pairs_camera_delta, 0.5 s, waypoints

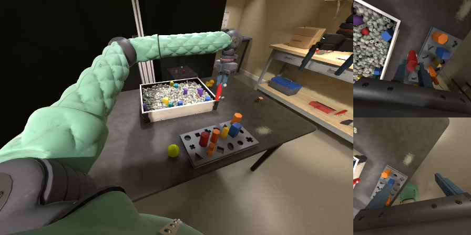R 593 -199 488, 0 74 68, 91 28 -30, 110. L 256 -192 680, -1 80 60, 45 54 -71, 28. Base. Head 24 42. Camera 587, -1 -73 -68

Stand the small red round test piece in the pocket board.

R: position x=+0 y=+0 z=+0 rotation rx=+0.0 ry=+0.0 rz=+0.0 | L: position x=+74 y=+122 z=-135 rotation rx=+4.5 ry=+20.2 rz=+15.4 grip=-11 | base forward=+0 left=+0 turn_left=+0.0
